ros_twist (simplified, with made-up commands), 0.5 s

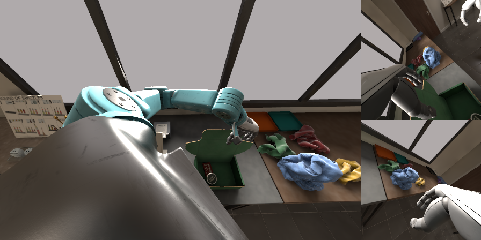R 422 -256 1113, 9 0 -100, 100 -1 9, 32, tips 15 23 124, 21 70 125, 4 70 125. L 391 154 1189, 0 0 -100, -94 33 0, 71, tips 15 -4 124, 21 -90 126, 4 -90 126. Base. Head 57 49. Camera 59 66 1599, 36 55 -75, 84 -54 0

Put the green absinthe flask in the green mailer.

right_twist: {linear: {x: 0.000, y: 0.000, z: 0.000}, angular: {x: 0.00, y: 0.00, z: 0.00}}
right_gripper: {position: 0.031}
right_thumb: {thumb_x: 0.000, thumb_y: 0.000, thumb_z: 0.000}
right_index: {index_x: 0.000, index_y: 0.000, index_z: 0.000}
right_middle: {middle_x: 0.000, middle_y: 0.000, middle_z: 0.000}
left_twist: {linear: {x: 0.009, y: 0.172, z: 0.008}, angular: {x: -0.01, y: 0.00, z: 0.36}}
left_gripper: {position: 0.071}
left_thumb: {thumb_x: 0.000, thumb_y: 0.000, thumb_z: 0.000}
left_index: {index_x: 0.000, index_y: 0.000, index_z: 0.000}
left_middle: {middle_x: 0.000, middle_y: 0.000, middle_z: 0.000}
cmd_vel: {linear: {x: 0.000, y: 0.000}, angular: {z: 0.000}}
head: {pan: 0.00, tilt: 0.00}
